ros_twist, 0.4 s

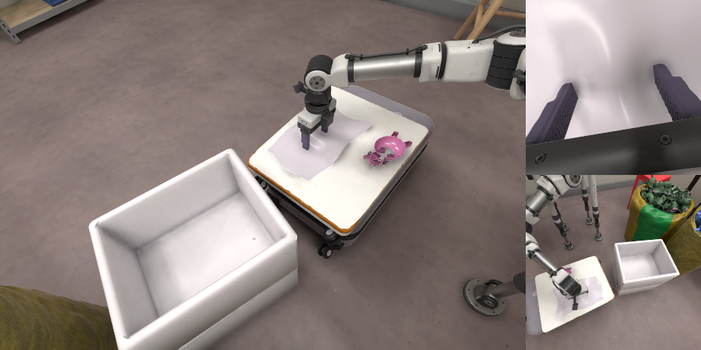R 724 -178 258, 0 0 -100, -3 -100 0, 79. Camera 405 296 897, 45 -35 -82, -73 -68 -11

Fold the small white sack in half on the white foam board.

twist: {linear: {x: -0.001, y: 0.000, z: 0.001}, angular: {x: 0.00, y: -0.02, z: 0.00}}
gripper: {position: 0.060}
